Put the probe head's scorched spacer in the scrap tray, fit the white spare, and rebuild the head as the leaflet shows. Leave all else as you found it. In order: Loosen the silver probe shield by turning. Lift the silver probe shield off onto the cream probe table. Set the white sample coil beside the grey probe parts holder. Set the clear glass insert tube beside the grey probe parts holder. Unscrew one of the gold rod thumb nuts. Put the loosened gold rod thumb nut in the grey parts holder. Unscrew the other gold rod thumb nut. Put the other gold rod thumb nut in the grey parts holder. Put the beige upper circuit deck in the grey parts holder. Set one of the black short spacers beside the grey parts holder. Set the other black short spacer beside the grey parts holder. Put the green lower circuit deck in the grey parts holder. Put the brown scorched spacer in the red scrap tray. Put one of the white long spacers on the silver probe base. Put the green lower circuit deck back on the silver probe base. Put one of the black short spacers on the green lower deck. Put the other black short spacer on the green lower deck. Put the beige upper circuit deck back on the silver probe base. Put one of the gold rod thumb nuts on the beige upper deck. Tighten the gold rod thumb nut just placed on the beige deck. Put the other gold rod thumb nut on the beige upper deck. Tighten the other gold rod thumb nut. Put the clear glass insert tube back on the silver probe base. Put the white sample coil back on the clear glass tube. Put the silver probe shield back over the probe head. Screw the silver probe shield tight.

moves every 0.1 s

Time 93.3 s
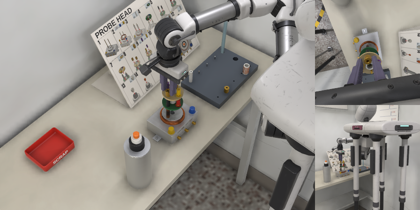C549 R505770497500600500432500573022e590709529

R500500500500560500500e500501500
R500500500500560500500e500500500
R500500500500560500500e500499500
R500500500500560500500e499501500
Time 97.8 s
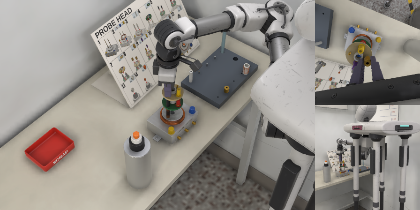C549 R505771497500600500497500400017e586729534

R499500500500464500506
R499500500500487500500
hold
hold
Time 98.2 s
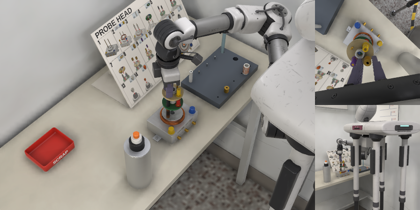C549 R504771497500600500519500402023e585732534

hold
R501499500500504500500
R501497500500525500500
R500495500500547500500
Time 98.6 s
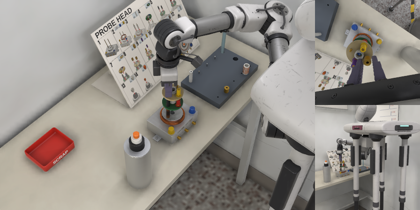C549 R505771497500600500504500400023e585730534

R500496500500558500500
R500498500500560500500
R500500500500560500500
R500500500500560500500
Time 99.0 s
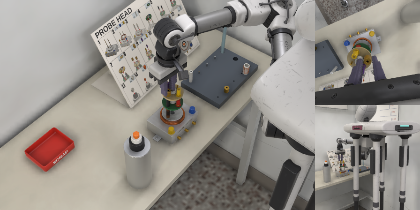C549 R504770497500600500419500441023e587722533

R500500500500560500500
R500500501500560500500e506477494
R500500501500560501500
R500500500500560501500
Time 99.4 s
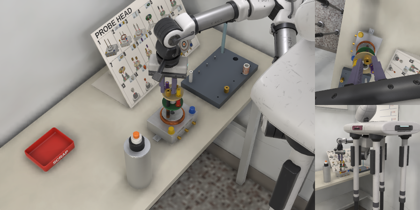C549 R505770497500600500403500525023e589713530

R500500499500560500500e502484495
R501500500500560500500e501494498
R500500500500560500500e501501501
R500500500500560500500e500502501
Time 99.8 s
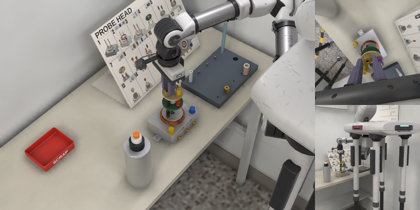C549 R505770497500600500448500586023e589709529

R500500500500560500500e500500500
R500501500500560500500e501500500
R500500500500560500500e501502501
R500500500500560500500e500500500
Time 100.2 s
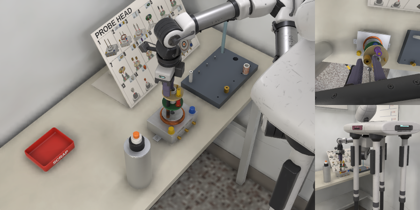C549 R505770497500600500544500590023e589710529

R500500500500560500500e500500500
R500500500500561500500e500501500
R500499500500561500500e501495498
R501500500500560500500e499499499
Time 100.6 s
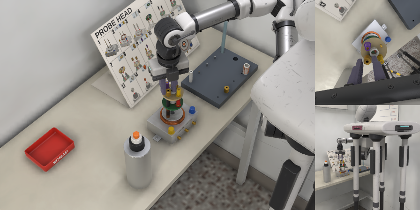C549 R505770497500600500598500522023e589709529

R501501500500560500500e500498499
R500503500500560500500e499504501
R499504500500560500500
R499505500500556500489e499489496
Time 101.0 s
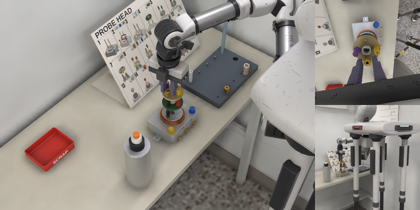C549 R504771497500600500579500439023e590708528

R500503500500537500500
R500501499500516500500
hold
hold
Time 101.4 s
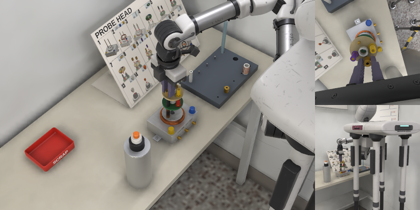C549 R505772497500600500562500422017e590705527

hold
hold
R500499500500475500500
R500499500500450500500
R500499500500440500500
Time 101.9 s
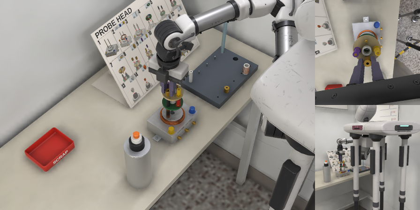C549 R504772497500600500591500458017e589709529

R500499500500440500500e497525508
R500499500500440500500
R500499500500440500500
R500499500500439500500
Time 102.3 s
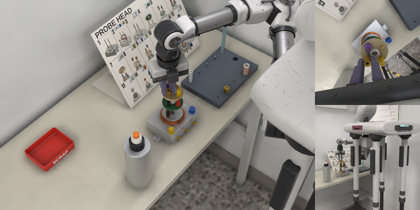C549 R504772497500600500590500544017e588719532

R501499500500439500500
R501499500500440500500e497520504
R501499500500440500500
R501499500500439500500e499502500
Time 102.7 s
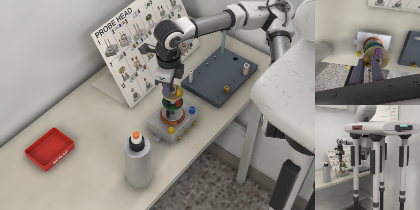C549 R504772497500600500522500598017e586727533

R501499500500439500500
R501499500500440500500e500505501
R501499500500440500500e500496499
R501499500500439500500
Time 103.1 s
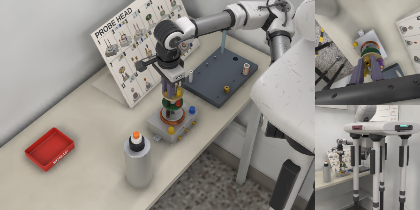C549 R505772497500600500438500578017e586727533

R501499500500439500500e500496499
R501499500500440500500e502494499
R501499500500440500500
R501499501500439500500e502499500
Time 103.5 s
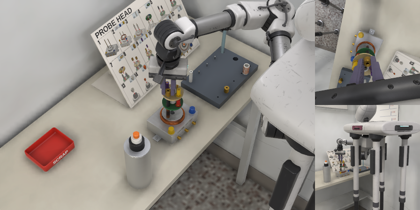C549 R505772497500600500400500500017e586727533

R501499501500439500500e501495499
R501499500500440500500
R500499500500440500500e500499500
R500499500500439500500e501497500
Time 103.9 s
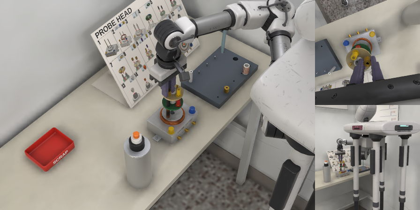C549 R505772497500600500437500422017e586726533

R500499500500439500500
R501499501500440500500
R501499501500444500515
R501499501500464500506
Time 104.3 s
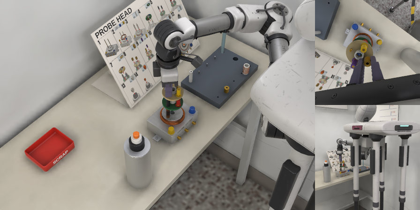C549 R505772497500600500515500401017e585731534

hold
R501499500500498500500
hold
hold
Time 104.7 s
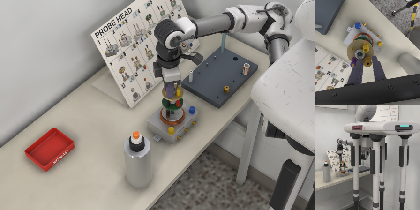C549 R505771497500600500520500402023e585732534

R500500500500504500500
R500497500500525500500
R499495500500547500500
R499496500500558500500
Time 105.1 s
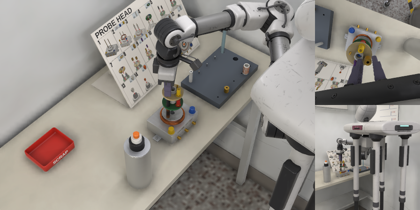C549 R505770497500600500474500403023e586728534

R499499499500560500500
R500500500500560500500
R500499500500560500500
R500499500500560500500
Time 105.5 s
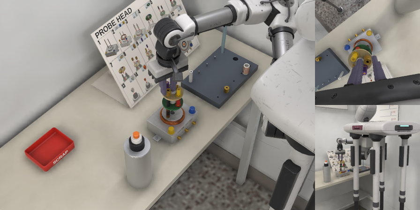C549 R505770497500600500409500459023e587720532

R500500500500560500500
R500500501500560500500
R501500501500560500500
R500500501500560501500e505483494
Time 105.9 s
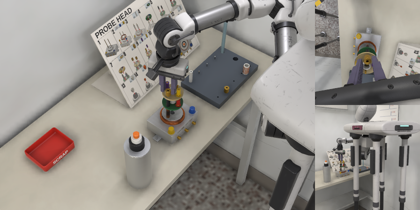C549 R505770497500600500411500545023e589711529

R500500500500560501500e503493497
R500500500500561500500e501499500
R500500500500560500500e500501501
R500500500500560500500e500502501
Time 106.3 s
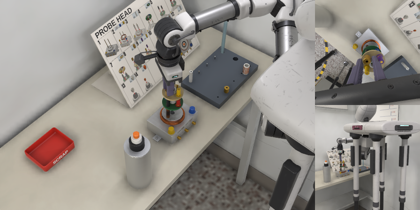C549 R505770497500600500478500598023e589709529

R500500499500560500500e500501500
R500500499500560500500e500500500
R500500500500560500500e500500500
R500500500500560500500e500500500
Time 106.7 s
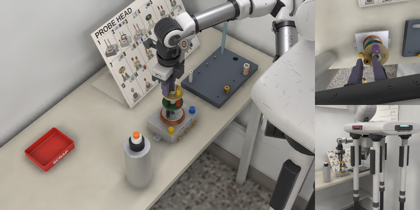C549 R505770497500600500562500578023e589709529

R500500500500560500500e500501500
R500500500500560500500e501495498
R500501500500560500500e500499500
R500501500500561500500e500498500
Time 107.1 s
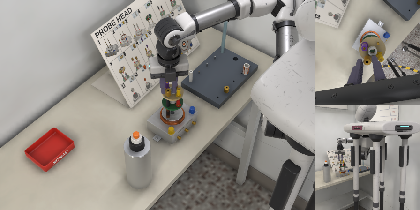C549 R505770497500600500600500501023e590709529

R500502500500560500500e499503501
R500504500500560500500e500497499
R500504499500556500489e500488495
R501502499500537500500
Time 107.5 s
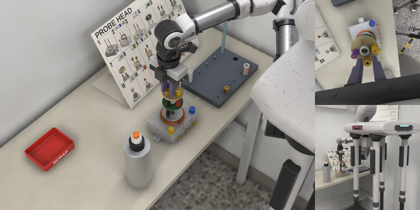C549 R505771497500600500569500427023e590707528

R501501500500516500500
R500500500
hold
R500500499500500500500
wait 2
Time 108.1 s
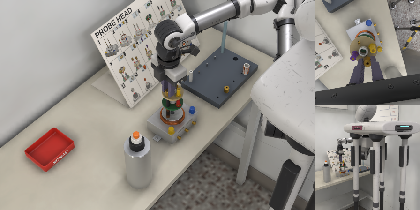C549 R505772497500600500563500422017e590705527

hold
R500500499500475500500
R500500499500450500500
R500500499500440500500e497525509
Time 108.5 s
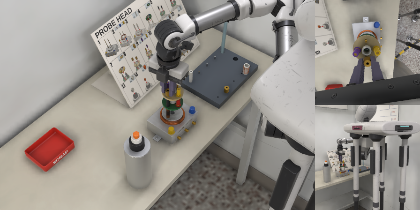C549 R505772497500600500591500458017e589708528

R500500499500439500500
R501500499500438500500
R501500499500438500500
R501499499500439500500e495522505
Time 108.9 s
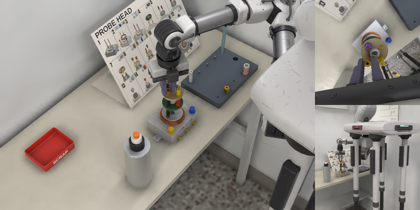C549 R504771497500600500590500544017e588718531

R501499500500439500500
R501499500500438500500
R501499500500438500500
R501499500500439500500e498503500
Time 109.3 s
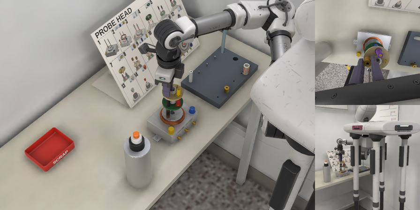C549 R504771497500600500522500598017e587726533

R501500500500439500500
R501500500500439500500e500505501
R501500500500439500500e501496499
R501500500500439500500
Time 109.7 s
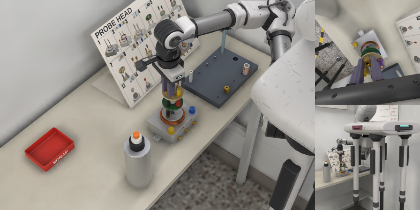C549 R504771497500600500438500579017e586726533

R501500501500439500500e502499500
R501500501501438500500e500496499
R501500500501439500500
R501500500500439500500e500501500
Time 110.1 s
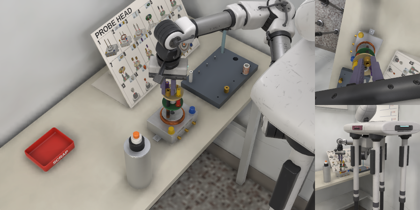C549 R505771497500600500400500501017e586727533

R501500500500439500500e500497499
R501500500500440500500
R501499500500440500500e501500500
R500500500500439500500e501498500
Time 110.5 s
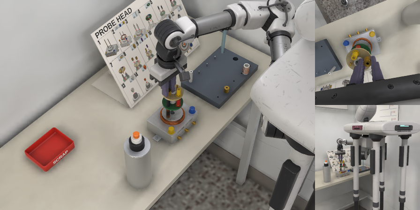C549 R505771497500600500428500430017e587727533

R500500500500439500500
R500500500500440500500
R500500500500444500514
R500500500500464500506
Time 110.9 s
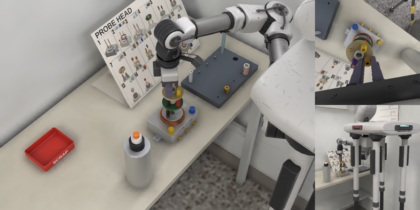C549 R505771497500600500514500401017e585731534

R500501500500486500500
hold
R500500500500504500500
R500497500500524500500
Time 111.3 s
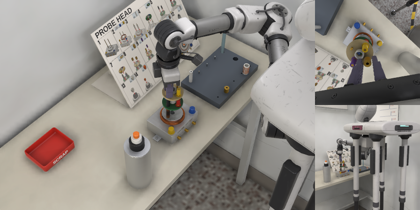C549 R505771497500600500514500401023e585732534

R500495501500544500500
R500496501500554500500
R500498500500556500500
R500499499500557500500
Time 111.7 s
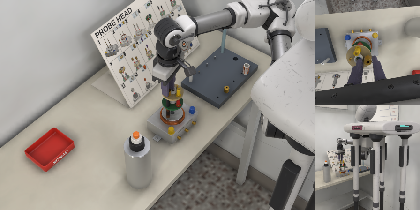C549 R505770497500600500439500420023e586725533

R499500499500557500500
R500500500500556500500
R500500501500556500500
R500500500500556500500
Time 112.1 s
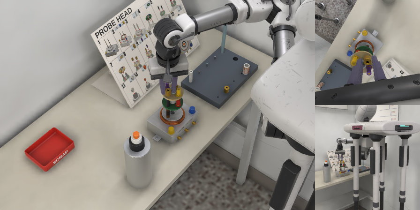C549 R504770497500600500400500491023e588717531

R500500500500556500500e505478494
R500501500500556500500
R500502500500556501500e503489496
R501503500500557501500e502498499
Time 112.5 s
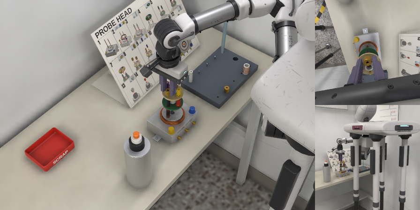C549 R505770497500600500420500560023e589709529

R501504500500553500489
R500503500500535500500
R500501500500515500500
hold
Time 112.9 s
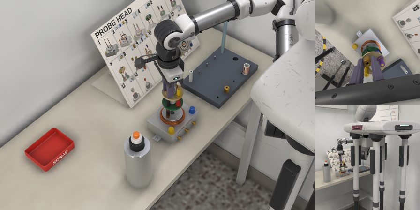C549 R505772497500600500461500592017e589707528

hold
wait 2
R500500500500477500500
R500500500500453500500
R500500501500444500500
